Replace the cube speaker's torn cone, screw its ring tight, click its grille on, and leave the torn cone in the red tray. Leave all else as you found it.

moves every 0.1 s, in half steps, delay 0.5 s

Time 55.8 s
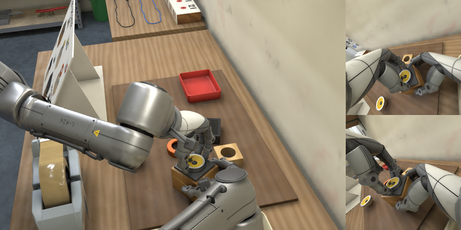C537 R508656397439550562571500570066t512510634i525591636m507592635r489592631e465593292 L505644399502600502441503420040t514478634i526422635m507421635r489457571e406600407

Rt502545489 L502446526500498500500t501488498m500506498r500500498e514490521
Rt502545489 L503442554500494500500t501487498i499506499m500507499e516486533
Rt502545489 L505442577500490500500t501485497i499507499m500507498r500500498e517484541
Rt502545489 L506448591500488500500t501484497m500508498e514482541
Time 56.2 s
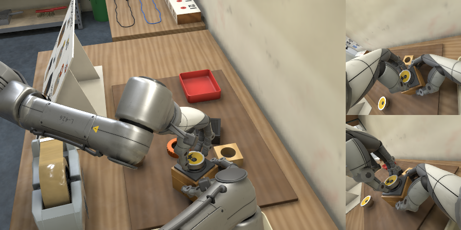C537 R508656397439550562571500570066t512510634i525591636m507592635r489592631e465593292 L505640399502600502441503420038t514477634i525424635m507423635r489456568e406599407

Rt502545489 L507456599500486500500t501483496i499508498r500499498e514480541
Rt502545489 L507464603500484500500t501482496m500509497e516478542
Rt502545489m499487498 L506472605500482500500t501481496i499509498r500499498e516476542
Rt502545489 L506478605502482501500t501480495m499510497
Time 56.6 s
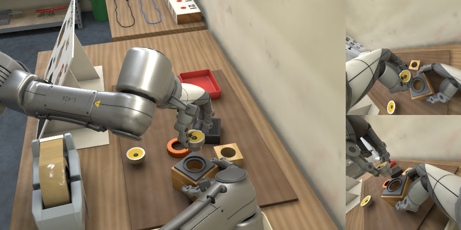C537 R508656397439550562571500570066t512510634i525591636m507592635r489592631e465593292 L506629409502600502444503417037t514477634i526424635m507423635r489456566e408597413

Rt502545489 L507486607502482501500t501479495i498510498m499511497r500499498
Rt502545489 L507494607500482500500t501479495r500499498
Rt502545489 L507500607501482498500t501479495
Rt502545489 L508510606503482499500t501480496i499510498m500510497r500500499e518474534
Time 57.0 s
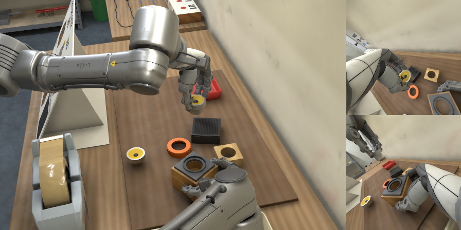C537 R508656397439550562571500570066t512510634i525591636m507592635r489592631e465593292 L508621430502600501453502412036t514477634i526424635m507423635r489455564e410593422

Rt502545489 L508520606503482499500t501481496i499509498e522472532
Rt502545489 L507528603501482498500t501482496m500509497e523472525
Rt502545489 L506540596501484498500t501483496i499508498e526474518
Rt502545489 L506552591503484499500t501485497m500508498r500500499
